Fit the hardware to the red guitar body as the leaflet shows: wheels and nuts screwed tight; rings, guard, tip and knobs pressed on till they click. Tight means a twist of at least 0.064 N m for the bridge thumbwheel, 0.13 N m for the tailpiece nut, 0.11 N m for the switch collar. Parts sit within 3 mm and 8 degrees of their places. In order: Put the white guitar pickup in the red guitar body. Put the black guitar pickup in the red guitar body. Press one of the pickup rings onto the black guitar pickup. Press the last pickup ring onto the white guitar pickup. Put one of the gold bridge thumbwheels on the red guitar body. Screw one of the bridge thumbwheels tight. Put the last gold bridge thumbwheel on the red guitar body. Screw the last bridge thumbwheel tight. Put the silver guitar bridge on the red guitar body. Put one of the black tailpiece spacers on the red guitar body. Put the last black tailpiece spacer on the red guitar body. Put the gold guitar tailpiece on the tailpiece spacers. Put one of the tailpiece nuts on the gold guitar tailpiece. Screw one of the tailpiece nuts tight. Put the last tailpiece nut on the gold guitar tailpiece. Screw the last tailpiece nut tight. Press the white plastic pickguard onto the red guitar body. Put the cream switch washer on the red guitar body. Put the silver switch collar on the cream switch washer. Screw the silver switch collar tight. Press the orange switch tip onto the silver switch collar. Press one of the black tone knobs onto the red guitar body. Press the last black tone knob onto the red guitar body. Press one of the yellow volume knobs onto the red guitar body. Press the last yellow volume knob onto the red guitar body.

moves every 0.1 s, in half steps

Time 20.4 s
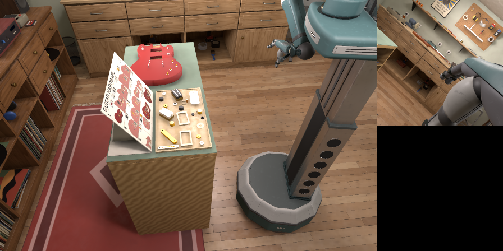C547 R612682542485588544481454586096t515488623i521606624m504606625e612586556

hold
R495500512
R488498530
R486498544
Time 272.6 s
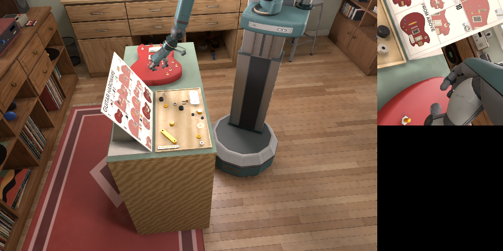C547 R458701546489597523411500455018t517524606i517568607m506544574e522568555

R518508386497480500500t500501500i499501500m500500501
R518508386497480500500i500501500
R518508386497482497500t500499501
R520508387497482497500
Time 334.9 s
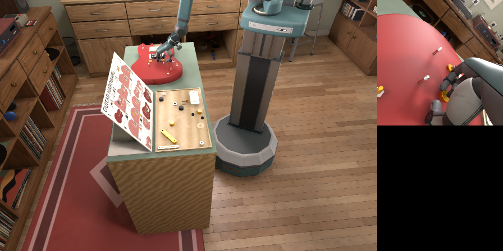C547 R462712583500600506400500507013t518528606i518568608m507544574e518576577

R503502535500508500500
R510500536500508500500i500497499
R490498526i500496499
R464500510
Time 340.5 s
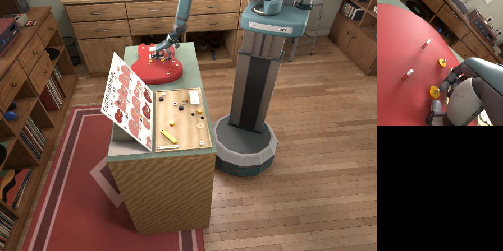C547 R460712589501600505401500512011t518528606i518566607m507544574e519577581

R493500502
R480500504
R483500498
R498500482500496500500
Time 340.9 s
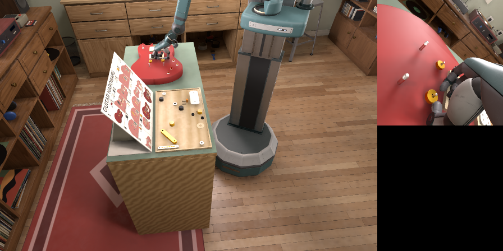C547 R458712589501600505401500511012t515528607i518566607m507544574e518577581

R500500470500494500500
R489500468500494500500
R495500476500496500500t504501499
R521500486
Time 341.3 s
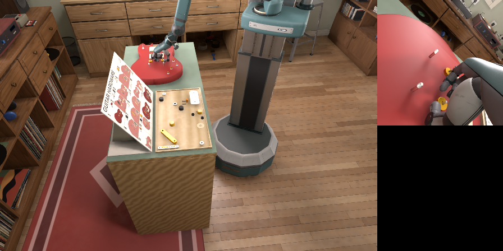C547 R458712583500600505400500508013t518527607i518566607m507544574e518577578

R533502500t502502498
R515498516500504500500t500501500
R501500528500506500500t499500500m499500500
R510502534500508500500i500497500
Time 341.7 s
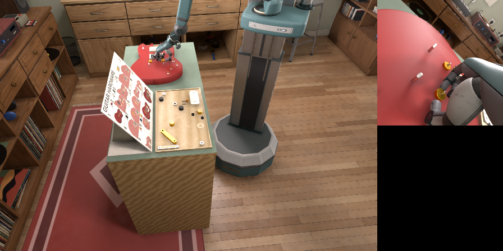C547 R461712586501600505400500510013t518528606i518568608m506544574e519576579

R502500527
R475498515i500496500
R465500500
R485502484500496500500i500500499
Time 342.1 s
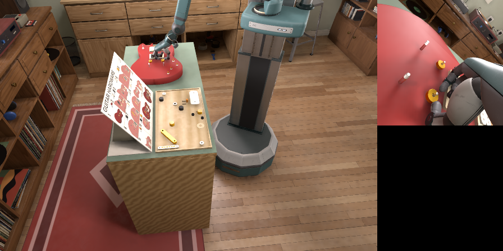C547 R458712589501600505401500511013t516526607i518565608m506543574e518577581

R499500472500494500500i500501500
R490500469500494500500
R496500475500496500500t502502499
R521500484
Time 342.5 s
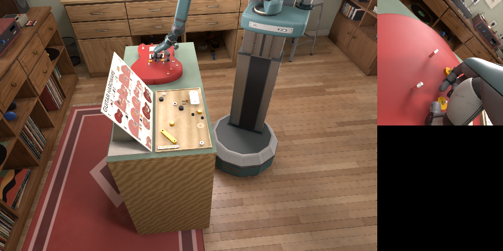C547 R458712583500600505400500507013t518527607i518566608m506544574e518577578

R533500500t501503499
R516498518500504500500t500501500
R502500527500506500500
R508502532500508500500t500499500i500497499
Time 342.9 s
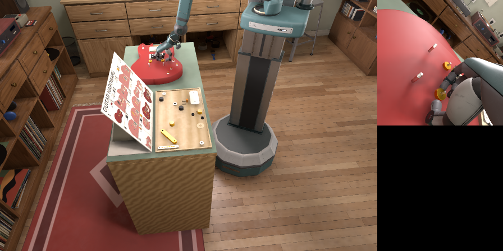C547 R461712586501600505400500510012t518529606i517568609m506544574e519576579

R501500528
R475500518i500496498
R466500501
R487500482500496500500i500499500
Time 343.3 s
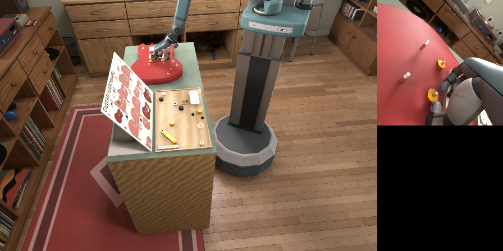C547 R458712589501600505401500512012t517527607i518565607m506544574e518578581

R499498472500494500500t500501500i500501501
R490500469500494500500
R496500475500496500500t502502499
R521500484t504503499
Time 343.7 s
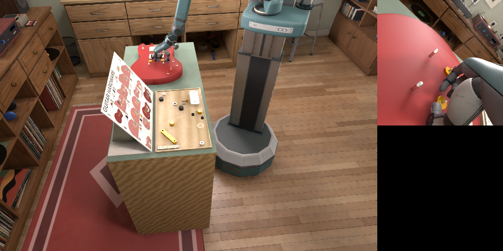C547 R458712583500600505400500507013t517527607i518566608m506544574e518577578

R531502499t503503498
R516500518500504500500t501501500
R504500528500506500500t499499500
R510500536500508500500i499498499
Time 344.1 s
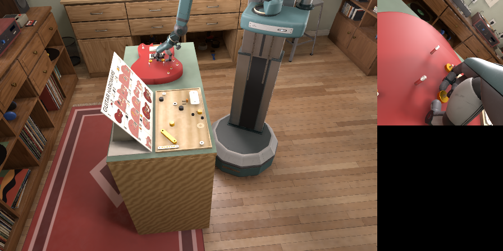C547 R461712585501600506400500509012t518528606i518567608m506544574e518576579

R508500535
R494500524i499497499
R485500508500502500500i500496499
Ri500498500
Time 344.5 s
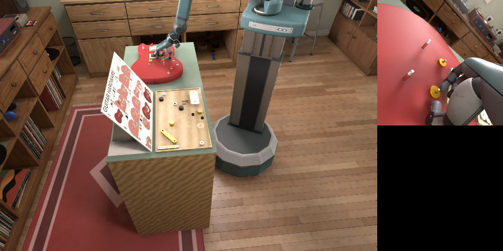C547 R460712590501600505401500512012t517528606i517566608m506543574e519577581

R496500499i500499500
hold
hold
hold
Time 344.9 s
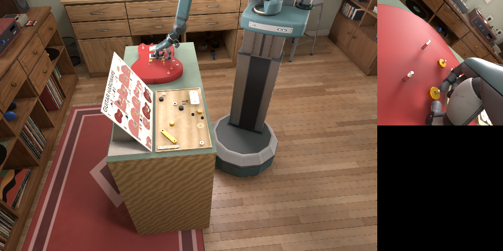C547 R460712589501600505401500512012t517528606i517566608m506543574e519577581

R500500500500500500500
R500500500
hold
hold
R500500492514478499500
